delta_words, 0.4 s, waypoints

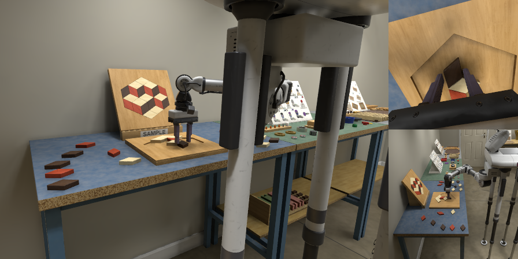R -39 260 988, -1 100 0, -83 0 -56, 43. Base. Camera 300, 1 21 98, 100 -2 0

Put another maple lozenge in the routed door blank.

R right 53 up 36 away 11 cw 12 open 6 B500500500
